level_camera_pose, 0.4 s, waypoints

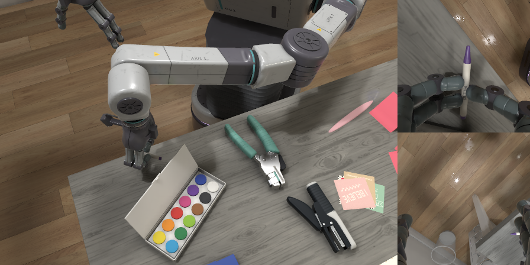R -254 554 644, 0 100 0, 93 0 -37, 126, tips 0 -75 146, 12 74 147, -12 74 147. L -127 731 417, 0 100 0, 33 0 94, 2, tips 0 11 129, 12 -8 131, -12 -8 131. Camera 771, 0 84 55, 100 0 0
R436639411500600500593500463126t500500500i500500500m500500500 L468683354500600500533500594002t500500500i500500500m500500500

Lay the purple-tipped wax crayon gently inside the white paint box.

L471662352500600500526500596000t500497498i500503499m500502499
